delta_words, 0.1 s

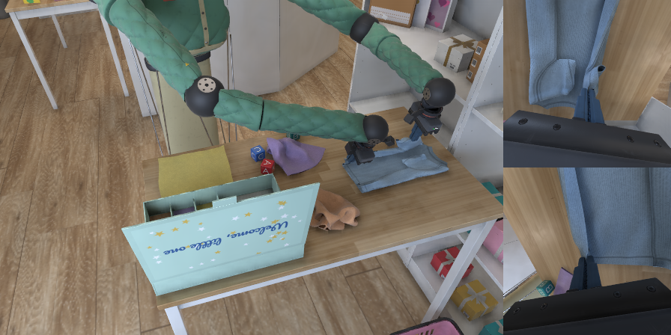R 303 921 1014, -12 90 41, 24 43 -87, 3. L 520 872 1057, -6 98 20, -26 -21 94, 2. Base. Camera 962, -3 68 73, 100 4 0

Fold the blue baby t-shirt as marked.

R right 2 down 4 near 7 tipaway 5 tipleft 1 close 3 L right 6 down 12 near 24 tipaway 3 close 2 B500500500
